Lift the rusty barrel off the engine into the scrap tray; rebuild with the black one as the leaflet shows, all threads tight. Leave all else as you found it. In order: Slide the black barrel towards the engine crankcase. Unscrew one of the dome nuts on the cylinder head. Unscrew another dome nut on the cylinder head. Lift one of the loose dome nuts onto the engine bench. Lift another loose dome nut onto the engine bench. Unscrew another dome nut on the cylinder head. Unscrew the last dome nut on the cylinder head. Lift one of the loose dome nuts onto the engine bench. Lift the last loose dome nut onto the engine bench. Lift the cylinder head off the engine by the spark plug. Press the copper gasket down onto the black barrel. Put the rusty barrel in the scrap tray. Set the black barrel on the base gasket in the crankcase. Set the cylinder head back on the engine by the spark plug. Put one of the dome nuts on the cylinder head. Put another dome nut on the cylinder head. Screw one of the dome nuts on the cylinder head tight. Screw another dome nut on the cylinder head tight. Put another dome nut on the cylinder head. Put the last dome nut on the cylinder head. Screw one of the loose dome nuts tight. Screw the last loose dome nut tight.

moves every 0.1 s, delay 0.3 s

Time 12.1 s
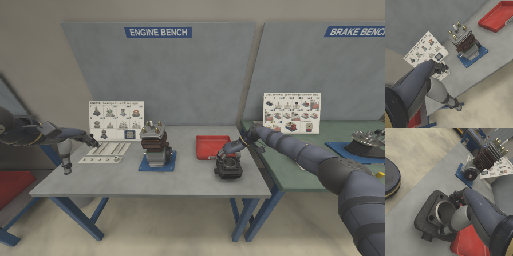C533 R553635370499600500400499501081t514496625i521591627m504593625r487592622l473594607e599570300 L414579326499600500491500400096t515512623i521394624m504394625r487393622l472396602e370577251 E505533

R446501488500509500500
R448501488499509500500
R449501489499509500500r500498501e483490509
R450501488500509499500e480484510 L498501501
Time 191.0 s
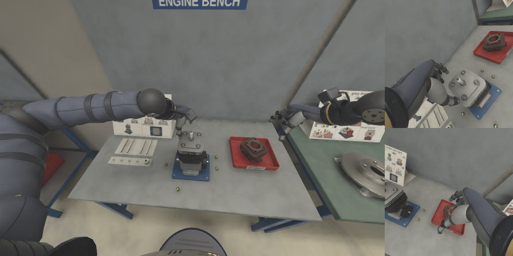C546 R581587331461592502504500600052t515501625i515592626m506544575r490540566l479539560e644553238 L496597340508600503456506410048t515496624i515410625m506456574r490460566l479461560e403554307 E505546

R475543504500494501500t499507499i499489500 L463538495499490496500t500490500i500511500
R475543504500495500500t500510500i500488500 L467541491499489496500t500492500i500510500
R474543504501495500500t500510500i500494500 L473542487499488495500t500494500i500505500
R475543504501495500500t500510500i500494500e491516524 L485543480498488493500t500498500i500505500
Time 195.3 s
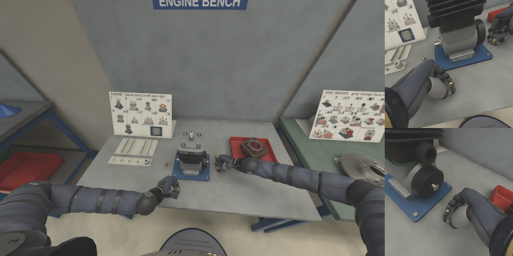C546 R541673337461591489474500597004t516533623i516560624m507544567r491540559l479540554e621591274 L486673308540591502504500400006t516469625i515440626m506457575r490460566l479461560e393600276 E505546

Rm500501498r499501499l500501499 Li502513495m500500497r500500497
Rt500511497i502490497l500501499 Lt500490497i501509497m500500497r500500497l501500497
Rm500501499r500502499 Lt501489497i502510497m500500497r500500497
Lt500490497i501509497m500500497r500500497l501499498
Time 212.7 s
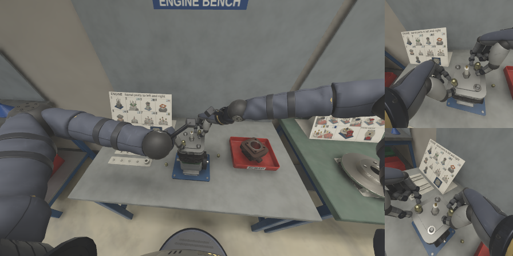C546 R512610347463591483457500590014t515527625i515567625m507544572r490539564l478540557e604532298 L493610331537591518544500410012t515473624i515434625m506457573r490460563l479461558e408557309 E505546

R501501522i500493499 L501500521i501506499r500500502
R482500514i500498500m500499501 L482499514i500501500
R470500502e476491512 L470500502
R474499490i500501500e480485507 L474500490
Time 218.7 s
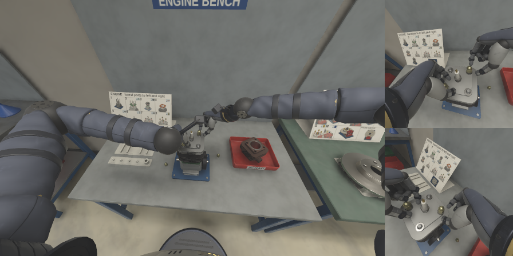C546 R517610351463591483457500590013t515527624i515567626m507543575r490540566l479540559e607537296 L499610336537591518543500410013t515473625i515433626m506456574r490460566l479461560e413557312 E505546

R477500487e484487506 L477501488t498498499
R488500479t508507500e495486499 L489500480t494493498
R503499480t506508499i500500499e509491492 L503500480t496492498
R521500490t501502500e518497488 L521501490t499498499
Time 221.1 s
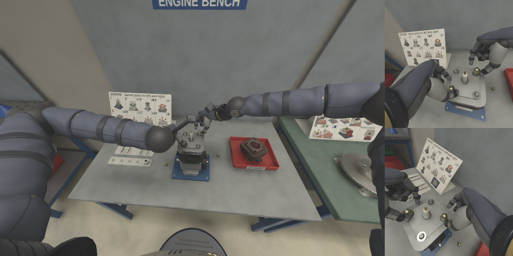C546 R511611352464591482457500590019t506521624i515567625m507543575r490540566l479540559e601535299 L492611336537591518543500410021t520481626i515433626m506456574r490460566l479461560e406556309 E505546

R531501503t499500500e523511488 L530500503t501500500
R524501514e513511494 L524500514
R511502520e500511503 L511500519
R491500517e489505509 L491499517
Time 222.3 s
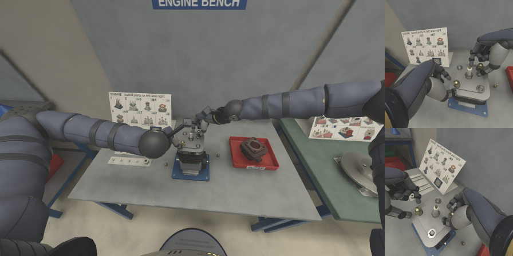C546 R510611348463591483456500590014t515526624i515567625m507543575r490540566l479540559e602534299 L491611332537591518544500410014t515474625i515433626m506456574r490460566l479461560e405558307 E505546

R511502520t499499500e499505502 L510501519
R492499517 L491500518t500501500
R477499510 L476499511
R472500498 L472499498
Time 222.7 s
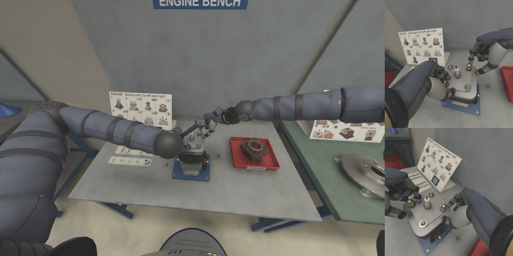C546 R518611350463591483457500590013t516527624i515568625m507543575r490540566l479540559e607535295 L499611334536591518543500410013t515473624i515432626m506456574r490460566l479461560e413558312 E505546

R476500486e485492506 L476500486e478497486
R488500478t510506500e501498499 L489500480t493493499
R502500479t511508500 L503500480t495491499
R519501491t503503500 L519501490t499497500
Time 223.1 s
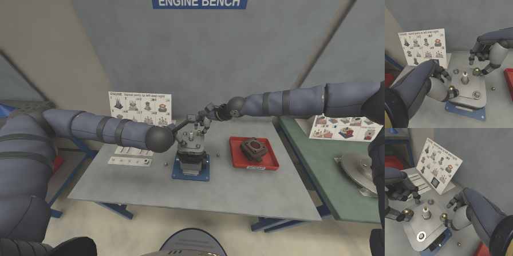C546 R511611352464591482457500590019t506521624i515567625m507543575r490540566l479540559e601535299 L492611336537591518543500410021t521481625i515433626m506456574r490460566l479461560e406558308 E505546

R530501504t499500500 L530500503t501500500
R524500514 L524500514t501501500
R511501520 L511501519
R491500517 L492500517e489495495
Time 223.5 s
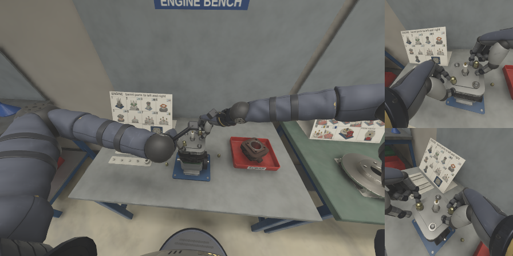C546 R515611346463591483456499590014t517528624i515570626m507543575r490540566l479540559e607534297 L496611331537591518544500410013t514472624i514431626m506456574r490460566l479461560e410558310 E505546

R477500510 L476500511e476495488
R472499498 L471500498e473496485
R476499487e482485506 L476500486e478499486
R489499479t509507500e494484499 L489499481t493493499
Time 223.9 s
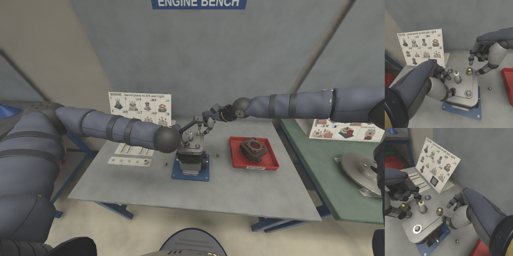C546 R515612353463591482456500590013t515527624i515567625m507543575r490540566l479540559e605537297 L497611338536591518543500410013t515473624i515433626m506456574r490460566l479461560e411558312 E505546

R503501479t509510499e510492492 L504500481t495491498
R519501491t502503499e523507488 L520501490t499497500
R530500503t499500500e524512488 L530500503t501500500
R522501513 L521500513
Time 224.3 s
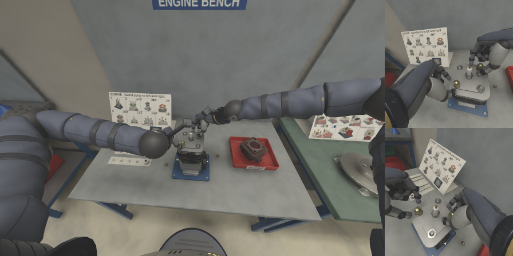C546 R510611348463591483456500590014t515526625i515567625m507543575r490540566l479540559e601533300 L491611332537591518544500410014t515474625i515433626m506456574r490460566l479461560e405557307 E505546

R507501516 L508500516
R498499511 L498499511
hold
R498500500 L498500500
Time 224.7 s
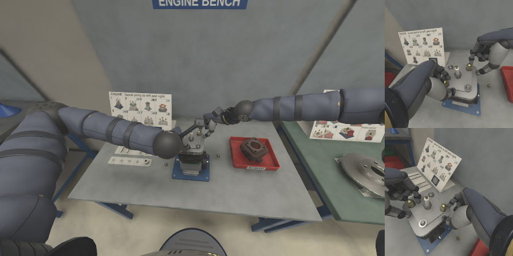C546 R517611350463591483457500590013t515527624i515568625m507543575r490540566l479540559e607536295 L498611334536591518543500410013t515473624i515433626m506456574r490460566l479461560e412558312 E505546

R501500500 L501500500
R501500501 L500500501
R493499506 L493500505
R484499508 L484500508
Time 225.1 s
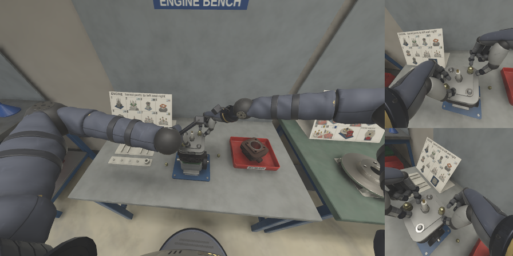C546 R517611352463591482457500590013t515527624i515567625m507543575r490540566l479540559e608537296 L499611336537591518543500410013t515473624i515433626m506456574r490460566l479461560e413558312 E505546

R478500499 L478500500
R477500488e484487506 L477500488e479497487
R486500479t508505500 L487500480t494494499e491499494
R499500477t510508500 L500500479t494491498e507502504
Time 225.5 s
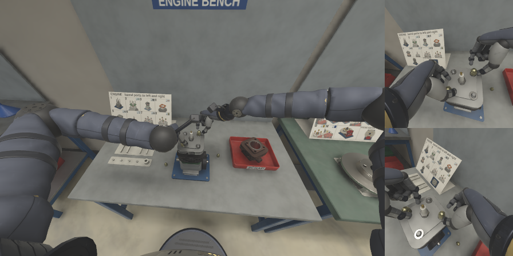C546 R513611354463591483457500590016t511524625i515567625m507543575r490540566l479540559e604538298 L494611338537591518543500410017t519477625i515433626m506456574r490460566l479461560e409558310 E505546

R516501488t504504500 L517501488t499497499e522501514
R529501500t500501500e518501487 L529501500
R527501511t499499500 L526499511t501501501
R517500518 L516499516
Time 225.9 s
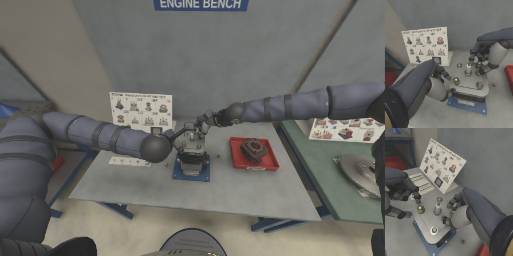C546 R512612346464592483456500590012t516527624i515567625m507543575r490540566l479540559e604534299 L493612330537591518543500410012t514472624i515433626m506456574r490460566l479461560e408559308 E505546

R498500517t499499500 L498500518
R482499515 L482499516
R472499504 L472499504
R473500492 L472500491
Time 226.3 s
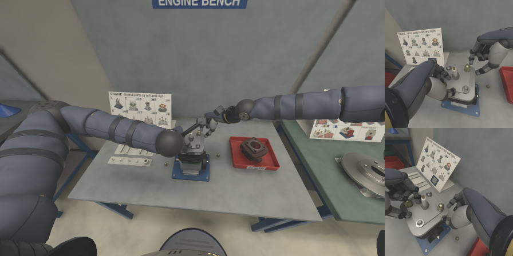C546 R518611351463591483457500590013t516527624i515567625m507543575r490540566l479540559e607535295 L500611335536592518543500410013t515473625i515433626m506456574r490460566l479461560e414558313 E505546

R484500481t506503500 L483500482t494497499
R493500476t512507500e506497496 L494500478t489492498
R507501484 L509500484t496495499
R522501495t501501500 L522501494t500499500e525500515
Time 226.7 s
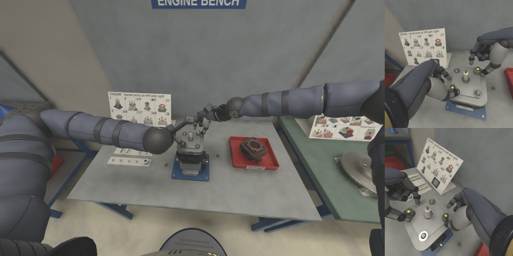C546 R510611351463591482456500590019t507521624i515567625m507543575r490540566l479540559e600534299 L491611335537591518543500410020t521480626i515433626m506456574r490460566l479461560e404558308 E505546

R528501507 L528501507
R523500515t498499500 L524500515
R508500519i500493499 L507500518i501506499
R489499518i500498500e484503512 L488499518i500502500
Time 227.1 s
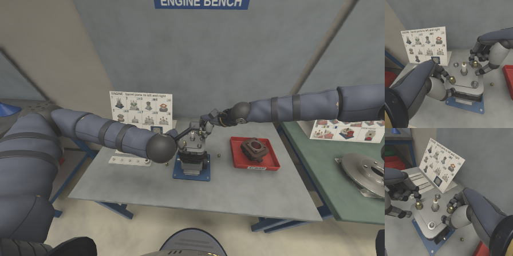C546 R515611346463591483456499590015t517527624i515572626m507543575r490540566l479540559e607533296 L496611331536591518544500410015t514472625i514428626m506456574r490460566l479461560e411558311 E505546

R474500508e478495513 L474499509i500501500
R470500496 L470500496i500499500
R482499486 L482500486
R493500480t512504501e502496498 L494500483t492492498
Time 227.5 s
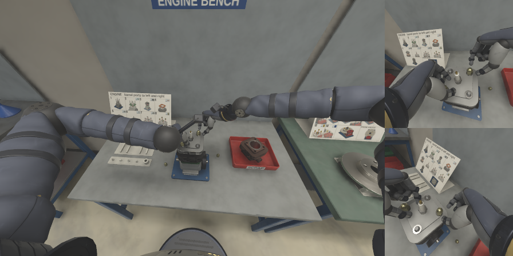C546 R515611354463591482457500590013t515527624i515567625m507543575r490540566l479540559e605536297 L496611338536591518543500410013t515473625i515434626m506456574r490460566l479461560e411558312 E505546

R501500490t514506501e510505496 L503500492t494492498
R511501503t504502500e512508495 L511500502t499498499
R512501506t499500500e508504496 L512500505
R507500502e504502498 L507500502
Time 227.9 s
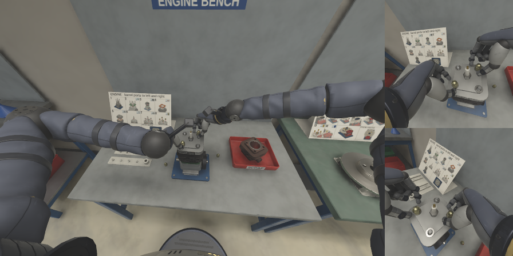C546 R510611349463591482456500590014t515526624i515566625m507543575r490540566l479540559e602534299 L492611333537591518543500410013t515473624i515433625m506456574r490460566l479461560e405559308 E505546

Lt501501501
R498499498
hold
hold
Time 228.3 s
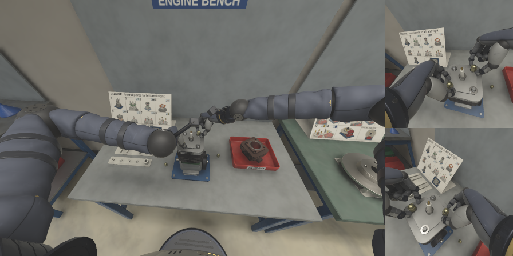C546 R514611350463591482457500590013t515527625i515566625m507543575r490540566l479540559e604536297 L495611334536591518543500410013t514472624i515433625m506456574r490460566l479461560e408559310 E505546

R502501501
R502500501
hold
hold
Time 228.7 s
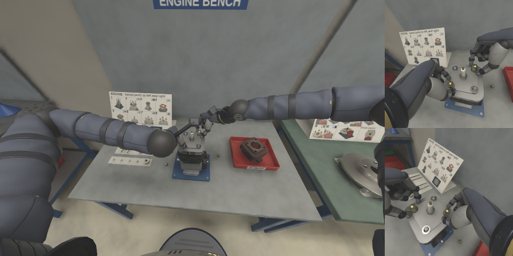C546 R514611350463591483457500590013t515527625i515566625m507543575r490540566l479540559e605536297 L495611334537591518543500410013t515473625i515433625m506456574r490460566l479461560e409559310 E505546

hold
hold
R500500500500498500500 L501500499500490500500
R499500499500497500500 L501500499500479500500e528503514
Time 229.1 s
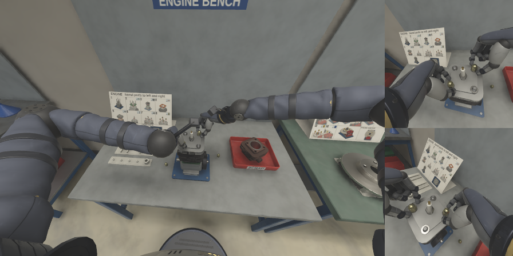C546 R514611350463591483457500590013t515527625i515566625m507543575r490540566l479540559e605536297 L495611334537591518543500410013t515473625i515433625m506456574r490460566l479461560e409559310 E505546

R500500499500498500500 L502500499500476500500
R500500500500499500500 L502500499500476500500
R500500500 L502500498500475500500e531509511
L502500498500477500500e531496510
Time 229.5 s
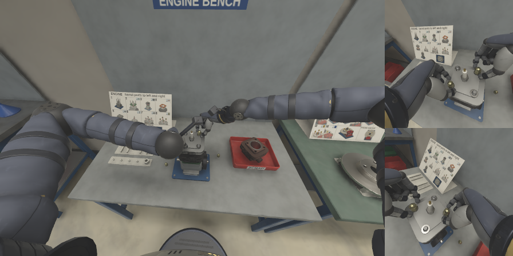C546 R514611350464591482454500589013t515527625i515566625m507543575r490540566l479540559e606537297 L495611334533591525560500420013t515473625i515433625m506456574r490460566l479461560e415560313 E505546

L501500499500486501500e519489507
hold
hold
hold
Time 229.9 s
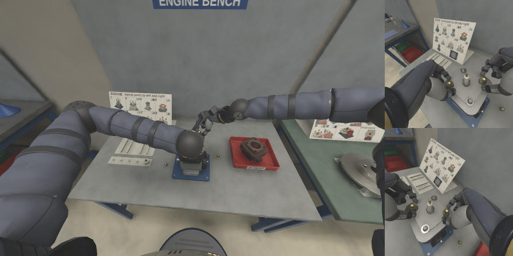C546 R514611350464591481454500589013t515527625i515566625m507543575r490540566l479540559e606537297 L495611334523591534584500445013t515473625i515433625m506456574r490460566l479461560e428561318 E505546

hold
hold
hold
L501500499
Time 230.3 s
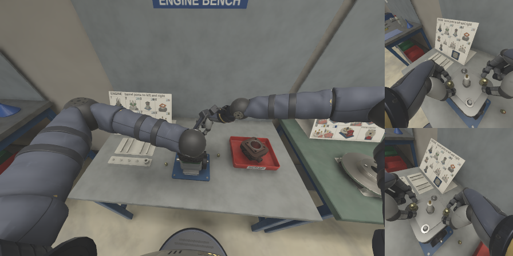C546 R514610350464591481454500589013t515527625i515566625m507543575r490540566l479540559e606537297 L495610334522591535585500447013t515473625i515433625m506456574r490460566l479461560e430559318 E505546

hold
hold
hold
Rt500505500i500495500 Lt500493500i500505500
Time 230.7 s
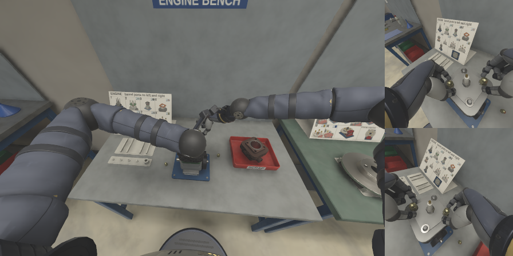C546 R514611350464591481454500589013t515527625i515566625m507543575r490540566l479540559e606537297 L495611333521591534585500447013t515473625i515433625m506456574r490460566l479461560e430559318 E505546

hold
Rt500505500i501494500 Lt500493500i500505500
Rt500505500i501494500 Lt500494500i500503500
Rt500501500i500498500 Lt501485495i502515495m500500499r500500498l500500499
Rt501516494i502485494m500500498r500500498l500500499 Lt503471487i505529487m500500497r500500497l500500497
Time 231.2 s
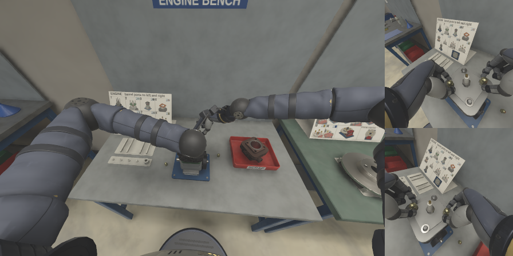C546 R514611350464591481454500589007t515531625i515562626m507543575r490540566l479540559e606537297 L495611333521591534585500447006t515468625i515436626m506456574r490460566l479461560e430559318 E505546

Rt503530486i505471485m500500497r500500497l500500497 Lt505461478i508538478l501500497
Rt505540479i508463478m500500497l501500497 Lm500500497r500500497
Rm500500497r500500497 Lt504461478i507538478m500500497r500500497l501499498
Rm500500497r500500497l501501498 L499499501m500500497l500500498
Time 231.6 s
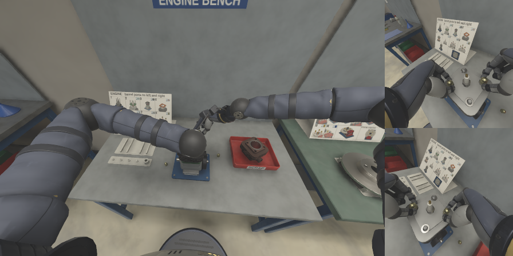C546 R514611350464591481454500589004t515533624i516559625m507543574r490540565l478540559e606537297 L495611333521591534585500447002t516465624i516439625m506456572r491460564l478461558e430559318 E505546

R500500500500504500500m500500497l500501498 L499499501500505500500m500500497r500500497l500500498
R500500499500512500500t506538480m500500497r500500497l500500498e500498500 L498499501500512500500m500500497l500500498
R500500498499519499500m500500497l500500498e507512499 L498499501500519499500m500500497r499500497l500499498
R501501498499525500500m500500497r500501497l500501498e508523500 L498499502500525500500
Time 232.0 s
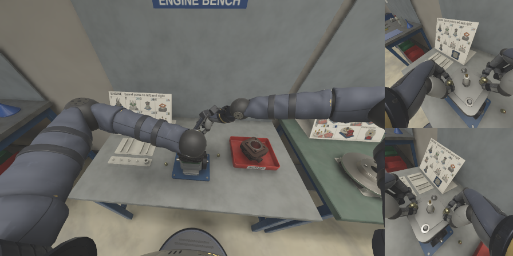C546 R514611350463591482455500589002t515534624i516559625m507543570r490540562l479540555e605537297 L495611333522591534584500446002t516464624i516439625m507456569r491460561l479460555e430559318 E505546

R501501498500529500500 L498499503500529500500m500500497r500499498l500499498
R501500499501530500500t510537480i507463478m500500497r500501498l500501498 L498499503500530500500
R501500499501527500500 L494500499500527501500e462492482
R500500498501523499500t511538480m500501498r499501498 L492500496500523500500t500470482i506529482m500499499r499499499l500499499e468491482
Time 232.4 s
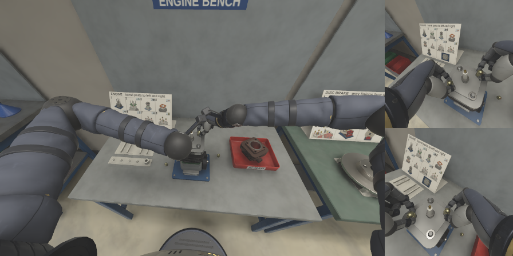C546 R514612349460591493484501599001t511535623i517559625m507544566r490541558l479541553e607541297 L496611334531591526563500422001t517464624i516441625m507456566r490460558l478459553e421557316 E505546

R500500499500517499500 L493501496500516500500t499472483m500499499e477495486
L493501496t493505503i499497502m499501511r500501509l501502508e486500492
Lt494491497i502511495m500501509r500501507l501502507
Rt515537480m500501499r500501500 Lt492507503i499497501m500501509r500500508l500502507
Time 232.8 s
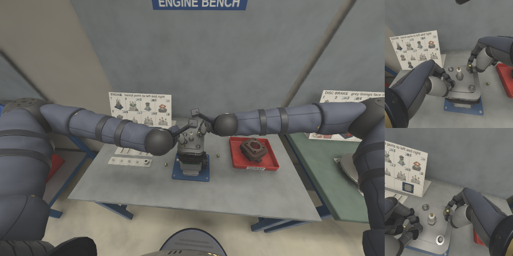C546 R513612349460591509521500598001t510535623i517559625m507544564r490542556l478542551e604547300 L496611335539591513530501405000t523453620i517447623m507455563r490459557l478458551e407553309 E505546

Lt493495498i501510496m500500501r500499501l500500501
Rt508520493i502480492 Lt493500500i501508497
R501499501t499500500i500499500m500499501r500499500 L496502497t492510502i500500499m499500500r500500499
Rt499499500i500501500 Lt491522504i499489501m500500501r500500501l500500501
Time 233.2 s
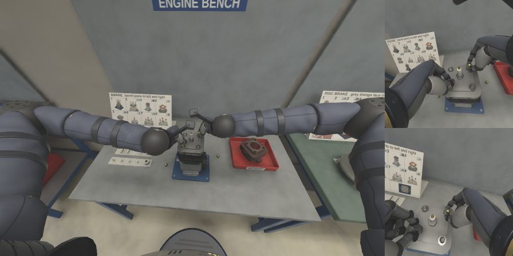C546 R513613349460591510524500597002t510535623i517559625m507545563r490542556l478542551e602548301 L496612335539591512527501404000t524450620i517444624m507457573r490460565l479461559e404554307 E505546

Rt500498500i501502500 Lt491525504i499486501m500500502r500500502
R500500499t501498499i501504499 L496502496t489527504i499486501
Rt503493500i500508500m500500502r500499502l500499501 Lt486527503i499494500
Rt505491500i499509500m500500506l501497503 Lt490516500i499498500
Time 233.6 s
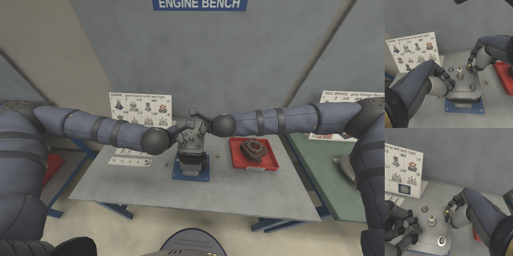C546 R514612349460591510524500597006t508531624i517560626m507544563r490542556l478542551e602547301 L496612335539591513527501404000t525456621i516440624m506457573r490460565l479461559e404554307 E505546

Rt504494501i498506500m500499507r500499506l500498505 Lt499501500
Rt503498501m499499507r500500504l500499503 Lt503494500
Ri499500500m499500505r500500503l500500502
Rm500500502r500500502l500501503
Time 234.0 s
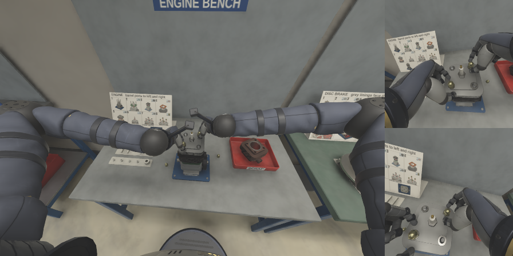C546 R514612349460591510525500597017t512524623i516569625m507544567r490540558l479539553e603547301 L495612334539591512527501404025t511484624i515430625m506457574r490459566l479461559e404554307 E505546

Rt501500500m500500502r500500502
Rt501500500r500500502
R500500499r500500502l501500501
Rr500500502
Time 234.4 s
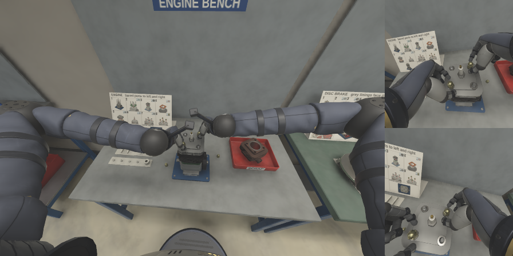C546 R514612349460591510525500597018t514524624i515570625m506543573r490540563l478539557e602547301 L495612334539591512527501404018t515477624i515430625m506457574r490459566l479461559e404554307 E505546

Rr500500502
R501497500t500502500i500498500l500499501 L500497500t500497500i500502500
R503486501500499500500t500504499i500496499 L498486502i500503500m500500499
R508476503500496500500t500502500i500498500 L494475506499501499500t500499500i500502500m500499500
R520481506500486500500t500504499i500497499 L484476517499502496500t500497500i500503500
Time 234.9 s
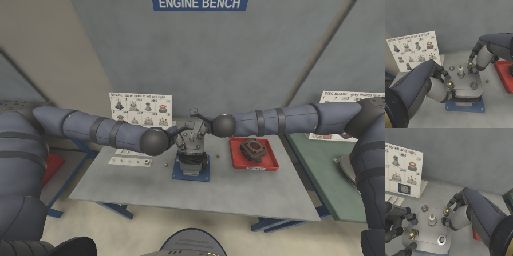C546 R514612349460591510525500597018t515524624i515570625m506543574r490540565l479540559e602547301 L495612334539591512527501404018t515477624i515430625m506457574r490459566l479461559e404554307 E505546

R532492509500475500500t500500501i500500501e535490473 L475486527500502494500t501492498i501508498m500500498r500500497l500500498
R537507511499472500500t500503499i500497499m500501500r500500499 L474509522500502496500t500498500i500502500m500501500r500501500l501500500
R535519511500474500500t500498501i500501501r499500500e520497482 L476530512500502499500t500502501i500498501m500500501l500500501e481513482
R527532510501480501500r500500501e510506492 L480542505500502500500r500500502e487516486
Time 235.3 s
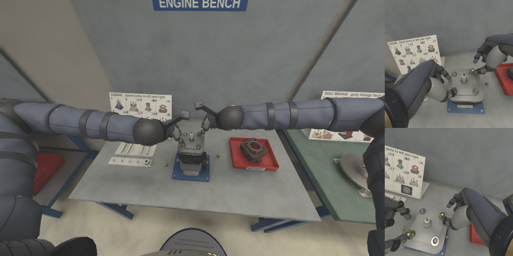C546 R518605350460591506515500599014t515527624i515567625m506543574r490540566l478539559e609543297 L492604338542590510526499403015t515474624i515432625m506456574r490459566l479461559e398550303 E505546

R519541508501486501500r500500501e501515501 L482545501500502501500e492519489
R515547505500489500500e499521504 L483545499500502502500t500501500e493520491
R514547504500490500500 L483545498501502502500e496520492
R514546504500490500500 L483545498501501502500e495518492
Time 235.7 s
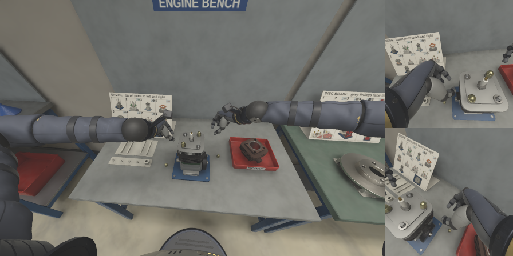C546 R532613354460591491477500597014t515526624i516568626m506544574r490540566l478539559e618543289 L481614344545589509523498403013t515473624i515433626m506456574r490460566l479461560e389555294 E505546

R515546504501490500500 L484545499500501502500e496518493
R515547504501490500500 L484544499500502502500e498517494
R514547504501490499500 L485544499e499517495
R510546503501491499500 L487545499501501501500e503521497
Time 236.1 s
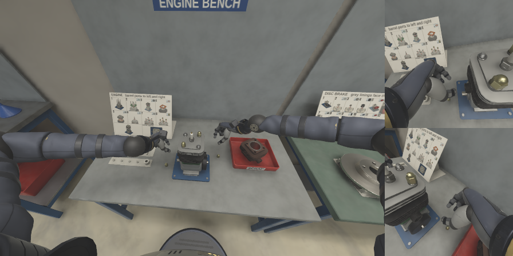C546 R539634356462591484462501592015t515525625i516568626m506544574r490540567l478539560e618555290 L474634344542590508520499402015t515474625i516432626m506456575r490460567l478461560e387564291 E505546

R507544502500493500500 L491543499e505521499
R504536501 L495535499
R502526500 L498526500
R500513500 L500513500500500501500
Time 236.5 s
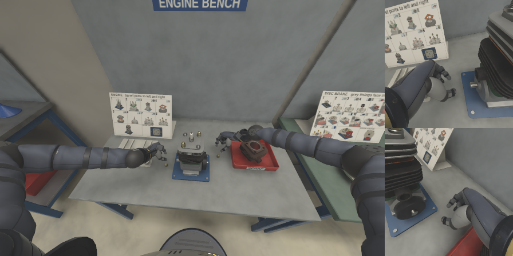C546 R545654358465591479449500586015t515525625i516568626m506544574r490540567l478539560e615576289 L467655343540591507517500402015t515474624i516432626m506456575r490460567l478461560e387572289 E505546

R500504499 L500503499
L500499499500500500500
hold
L500500500
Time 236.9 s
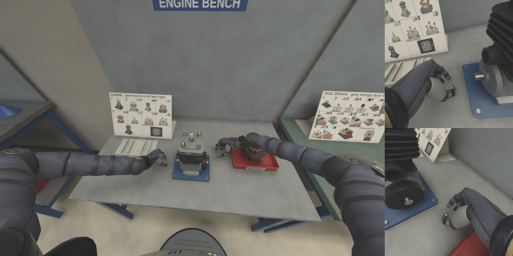C546 R546666358465591477446500584015t515525625i516568626m506544574r490540567l478539560e611586288 L466666343540591507517500401015t515474624i516432626m506456575r490460567l478461560e389578289 E505546

hold
R499499501
hold
hold
hold
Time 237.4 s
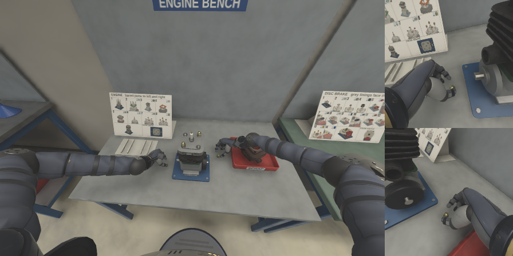C546 R546666358465591478447500585015t515525625i516568626m506544574r490540567l478539560e611586288 L466666343540591507517500401015t515474624i516432626m506456575r490460567l478461560e389578289 E505546

R501509501 L500509499500501500500
R502519502500501500500 L499518498
R501521501 L499520499
R500516501 L499516500
R500510500 L500509500e504504502
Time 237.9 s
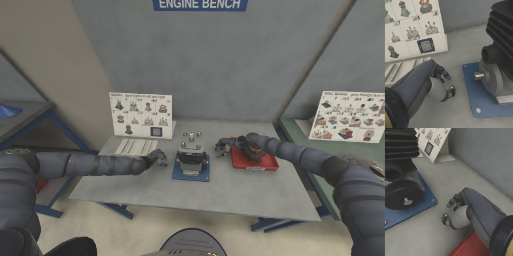C546 R546668359466591478446500584015t515525625i516568626m506544574r490540567l478539560e610587288 L466668343540591507516500401015t515474624i516432626m506456575r490460567l478461560e389579289 E505546

L500503499
hold
hold
Rt499501499
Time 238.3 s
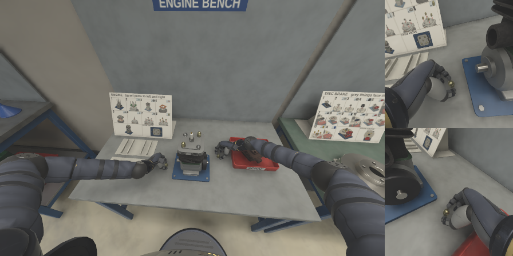C546 R546675359465591478447500585016t516525625i516568626m506544574r490540567l478539560e606592288 L466675342540591506516500401014t515474624i516432626m506456575r490460567l478461560e391583289 E505546

hold
R500502499t500506500i500494500 Lt500495500i500506500
Rt500507500
Rt500504500i500493499 Lt500495500i500507500
Rt499504500i500493499 Lt499495500i500505500
Rt499504500 Lt499495500
